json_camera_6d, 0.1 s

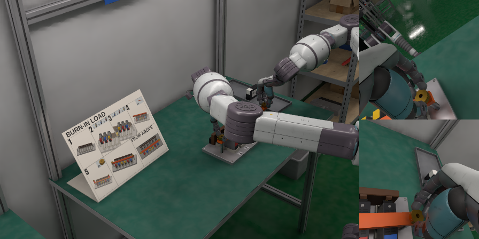R 404 -79 2081, 4 84 54, -33 -50 80, 15, tips 16 39 152, 34 76 154, 9 73 153. L 180 64 1870, 4 84 54, -75 -33 57, 16, tips 19 -39 153, 34 -78 155, 8 -72 153. Base. Camera 1176, -3 -84 -54
{"right": {"position": [0.404, -0.079, 2.081], "rotation": [-0.945, 0.205, -0.254, -0.325, -0.505, 0.800], "gripper": 0.015, "thumb": [0.016, 0.039, 0.152], "index": [0.034, 0.076, 0.154], "middle": [0.009, 0.073, 0.153]}, "left": {"position": [0.180, 0.064, 1.870], "rotation": [-0.657, 0.431, -0.618, -0.753, -0.334, 0.568], "gripper": 0.016, "thumb": [0.019, -0.039, 0.153], "index": [0.034, -0.078, 0.155], "middle": [0.008, -0.072, 0.153]}, "base": [0.000, 0.000, 0.000]}

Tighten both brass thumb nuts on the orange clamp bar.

{"right": {"position": [0.402, -0.079, 2.080], "rotation": [-0.945, 0.204, -0.254, -0.324, -0.503, 0.801], "gripper": 0.000, "thumb": [0.019, 0.044, 0.151], "index": [0.033, 0.073, 0.153], "middle": [0.009, 0.072, 0.153]}, "left": {"position": [0.179, 0.065, 1.867], "rotation": [-0.661, 0.421, -0.622, -0.750, -0.335, 0.570], "gripper": 0.002, "thumb": [0.020, -0.044, 0.151], "index": [0.033, -0.075, 0.154], "middle": [0.008, -0.071, 0.152]}, "base": [0.000, 0.000, 0.001]}
